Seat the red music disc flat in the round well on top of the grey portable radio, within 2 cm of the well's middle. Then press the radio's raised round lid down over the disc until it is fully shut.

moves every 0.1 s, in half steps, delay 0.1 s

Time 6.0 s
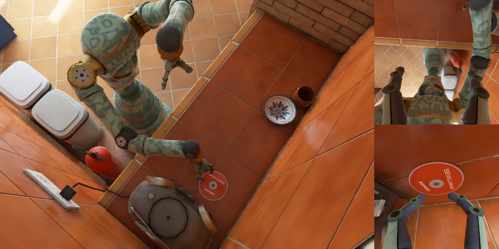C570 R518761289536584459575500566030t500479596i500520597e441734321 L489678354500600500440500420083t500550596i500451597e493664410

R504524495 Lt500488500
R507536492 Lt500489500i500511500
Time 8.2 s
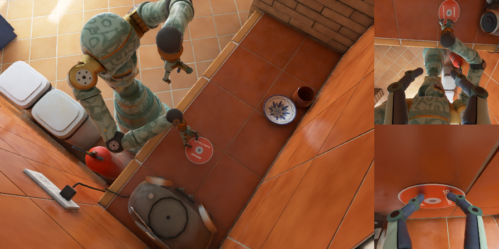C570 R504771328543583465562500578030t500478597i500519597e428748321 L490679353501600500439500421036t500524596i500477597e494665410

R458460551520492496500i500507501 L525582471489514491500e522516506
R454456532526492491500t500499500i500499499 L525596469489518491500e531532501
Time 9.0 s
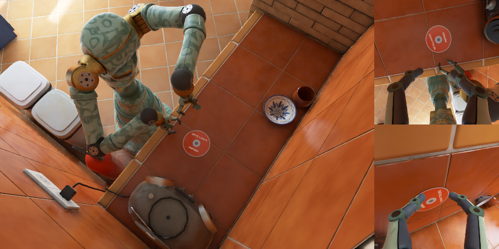C570 R486761339557582505548462579032t500479597i500522597e408750316 L501717339511598483422498437036t500524596i500477597e505679409

R458488503533488489500 L525600466488518490500
R458488503533490489500 L523602467489518491500
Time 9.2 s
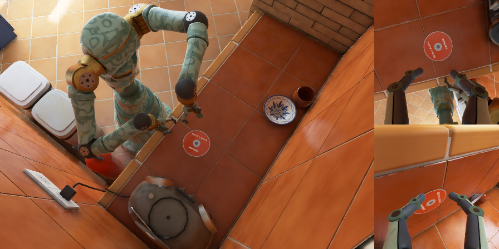C570 R482760340560578517543450575031t500479597i500521597e400749315 L505728335513597478418499443036t500524596i500477597e507685407

R460488503532492488500 L522602469491514492500
R465490504526492488500 L514600472493508496500
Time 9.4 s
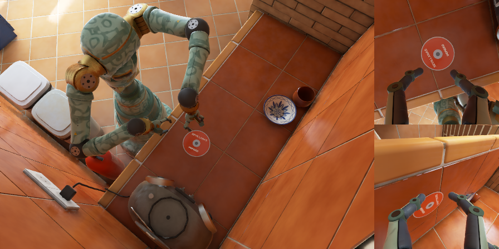C570 R477758340562573529538439570031t500479597i500521597e392748315 L507739331515595474414499449036t500524596i500477597e508691405

R470492503521494491500 L505592476496504499500
R479494503515494495500 L500570484498502499500
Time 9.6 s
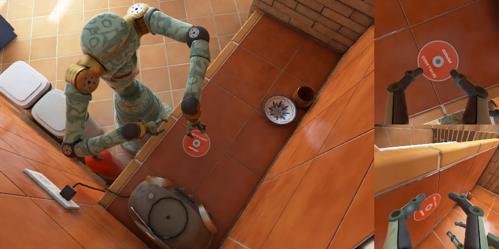C570 R474757340564566538533431564031t500479597i500521597e386746315 L509750327516594471412500452036t500524596i500477597e508697402

R487494502511496496500 L499546492
L498524499
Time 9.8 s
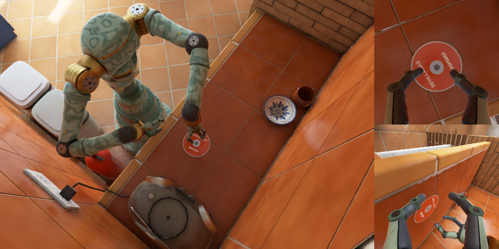C570 R471756340565562543530426560031t500479597i500521597e382744316 L509759325516594470412500453036t500524596i500477597e507702399

R497498503501500498500 L500506503
hold
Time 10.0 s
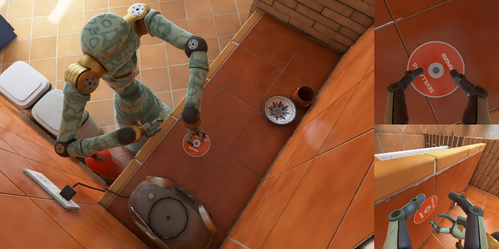C570 R471756340565561545529425559031t500479597i500521597e381744316 L509762324516594470412500452036t500524596i500477597e507704398

hold
hold
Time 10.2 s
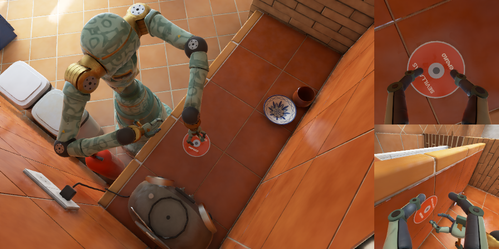C570 R470756340565561545529424559031t500479597i500521597e381744316 L509762324516594470412500452036t500524596i500477597e507704398

hold
R500500503 L499496504
L498496506
R499500504
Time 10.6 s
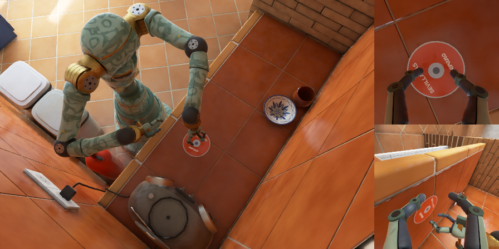C570 R470756340565561545529424559031t500479597i500521597e381744316 L509762324516594470412500452036t500524596i500477597e507704399

R499500504
hold
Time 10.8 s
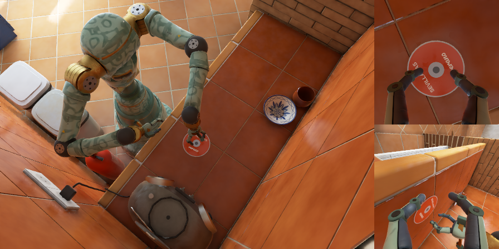C570 R471756340565561545529425559031t500479597i500521597e381744316 L509761325516594470412500452036t500524596i500477597e507704399

hold
R498502509505504497500 L504518495
